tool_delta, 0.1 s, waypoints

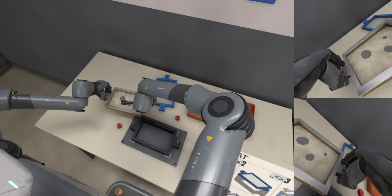R -19 744 445, 0 100 -1, 30 1 95, 24, tips 17 26 123, 25 67 124, 6 67 124, -14 42 57. L -249 746 515, 0 100 -1, -30 -1 -96, 24, tips 16 -27 123, 25 -68 124, 6 -68 125, -13 -42 56. Base. Camera 1699, -3 83 55, 100 3 0

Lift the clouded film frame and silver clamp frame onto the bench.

R542530513499501502486t503524492i499489496m500487495r500499501 L457478513500501503486t503476492i499512497m500513496r500500500 B500500500
